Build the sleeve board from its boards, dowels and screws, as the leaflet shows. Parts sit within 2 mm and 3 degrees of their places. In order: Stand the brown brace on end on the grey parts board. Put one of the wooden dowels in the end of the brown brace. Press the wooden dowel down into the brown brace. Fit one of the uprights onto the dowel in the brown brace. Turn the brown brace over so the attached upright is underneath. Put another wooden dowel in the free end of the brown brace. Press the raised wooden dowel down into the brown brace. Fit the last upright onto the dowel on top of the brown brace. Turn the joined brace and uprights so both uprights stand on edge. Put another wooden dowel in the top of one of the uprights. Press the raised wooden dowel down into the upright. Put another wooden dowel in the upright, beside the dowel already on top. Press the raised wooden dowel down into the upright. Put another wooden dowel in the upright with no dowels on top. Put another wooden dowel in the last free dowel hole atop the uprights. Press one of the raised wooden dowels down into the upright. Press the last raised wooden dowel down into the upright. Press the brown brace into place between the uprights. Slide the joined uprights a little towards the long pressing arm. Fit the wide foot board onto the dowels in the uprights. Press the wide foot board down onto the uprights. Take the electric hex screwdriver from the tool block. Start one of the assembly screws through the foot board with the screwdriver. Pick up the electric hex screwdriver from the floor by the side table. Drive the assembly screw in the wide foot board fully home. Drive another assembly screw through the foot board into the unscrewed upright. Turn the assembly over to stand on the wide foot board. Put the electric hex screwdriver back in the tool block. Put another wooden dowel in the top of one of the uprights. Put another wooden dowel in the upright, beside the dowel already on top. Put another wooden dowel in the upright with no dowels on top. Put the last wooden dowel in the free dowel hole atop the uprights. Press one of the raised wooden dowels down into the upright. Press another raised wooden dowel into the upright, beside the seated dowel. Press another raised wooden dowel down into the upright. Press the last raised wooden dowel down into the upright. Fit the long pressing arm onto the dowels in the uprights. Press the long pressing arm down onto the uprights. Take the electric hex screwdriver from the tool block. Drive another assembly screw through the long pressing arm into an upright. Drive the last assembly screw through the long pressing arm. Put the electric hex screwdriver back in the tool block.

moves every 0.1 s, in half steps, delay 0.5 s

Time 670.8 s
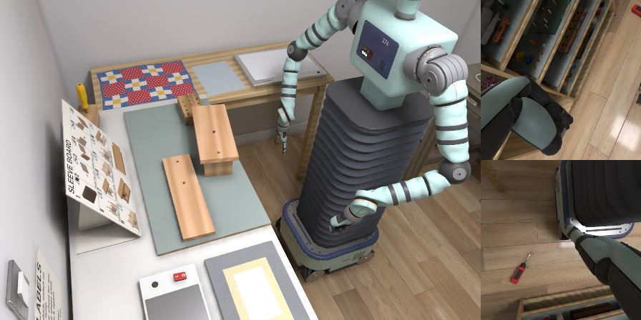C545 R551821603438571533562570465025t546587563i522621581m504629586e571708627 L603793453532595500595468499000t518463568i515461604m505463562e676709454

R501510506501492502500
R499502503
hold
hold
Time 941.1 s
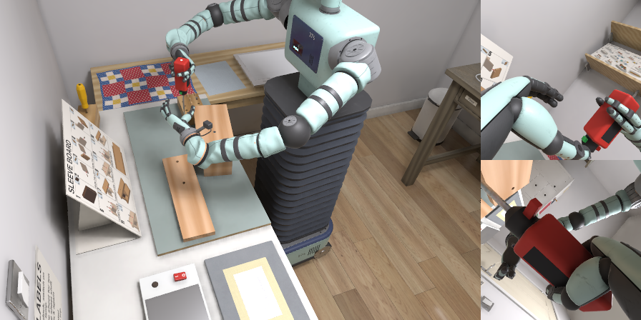C545 R451673522459506409591496459019t511526602i517568609m503546604e481671637 L456687495501497600597523500070t513502604i518419605m504419605e546671444

R512534540502514499500 L500504507477476511500
R513538530502512499500 L500504507474476506500
R510536517500510500500 L501506509474476504500
R506530510 L502506511473476502500
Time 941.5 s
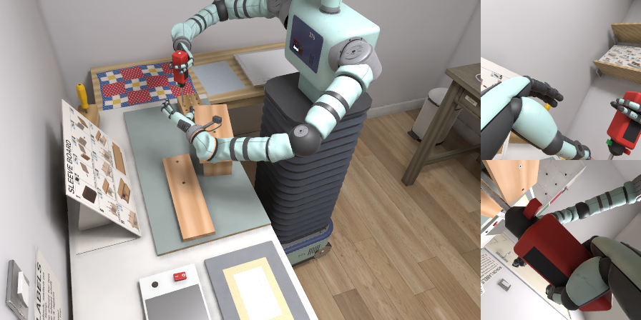C545 R448676535447506416584495446019t511526602i517568609m503546604e488671648 L455689496480510598591538514070t513502604i518419605m504419605e553676441

R505518504 L502506511473476502500
R503510501 L501506509472476503500
L499506510470478501500
L497508511470480497500
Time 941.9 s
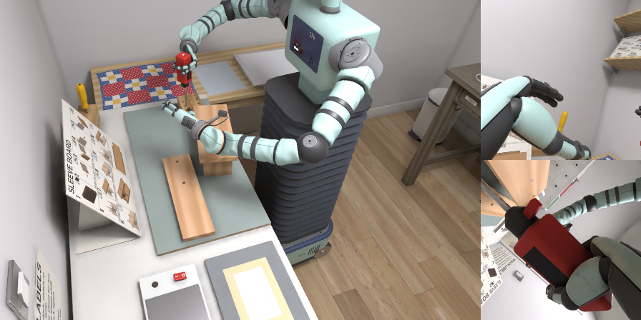C545 R449684542439506421579495438018t511526602i517568609m503546604e495676654 L455691498462527588585547523070t513502604i518419605m504419605e558683442

L498508513469486490500
R503496498 L499508514469492486500
Rt506537481i499483498 L497510515468496484500
L497510515467496483500e462456490
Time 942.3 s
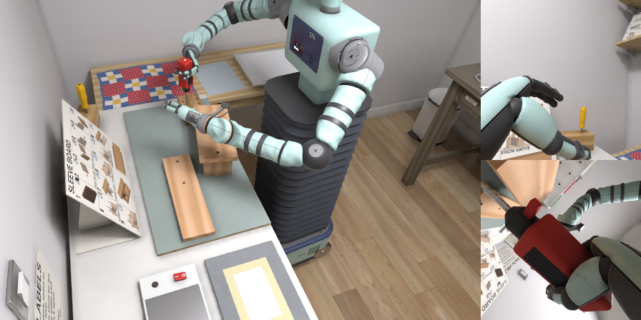C545 R449688543438506421578495438018t511526602i517568609m503546604e496678654 L454693500448542575581552526070t513502604i518419605m504419605e562692446

L496508514467496483500
L496510514468498482500
L497510515471506482500
L496508516471514482500
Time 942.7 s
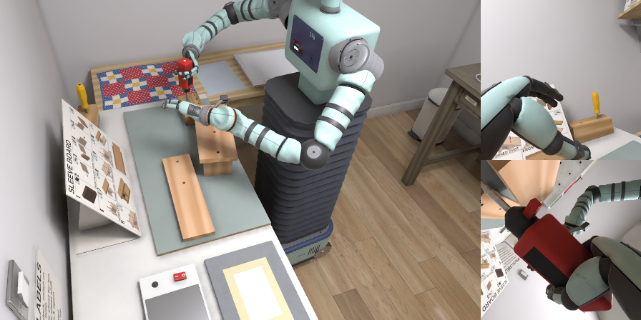C545 R449688543438506421578495438018t511526602i517568609m503546604e496678654 L452696503447562557583552521070t513502604i518419605m504419605e558690447

L495508515473518481500
L495510512476520479500
L495510512476522479500
L496508514475522482500
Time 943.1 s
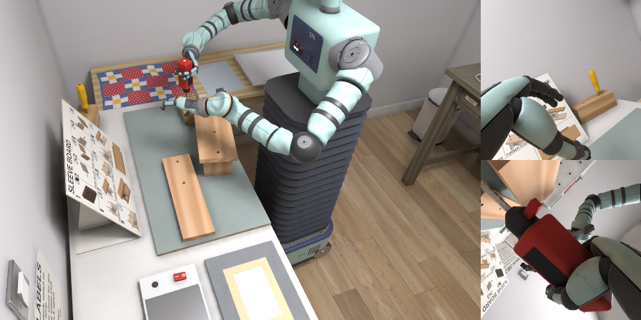C545 R449688543438506422578495438019t511526602i516568609m503546604e496678654 L451700507457583537590543508070t513502604i518419605m504419605e549680446

L497508515475520482500
L496508514478522483500
L497508515482528485500
L499508514486532488500
